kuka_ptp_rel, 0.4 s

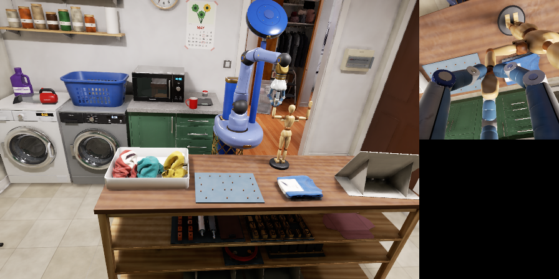R joints -6 -3 13 92 1 92 -23, 378 114 421, -2 0 -100, 74 67 -2, 10, tips 0 -12 146, 12 8 146, -11 7 145. Torso joints 593. Base. Camera 1718 -512 860, -88 17 -44, 15 99 7

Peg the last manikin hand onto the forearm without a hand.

PTP_REL {A1 -0.12, A2 0.05, A3 0.09, A4 0.36, A5 -0.02, A6 -0.41, A7 -0.30}
GRIP(0.0)
SET_index({index_x -0.4, index_y -1.1, index_z -0.9})
SET_middle({middle_x 1.3, middle_y 2.2, middle_z -0.6})
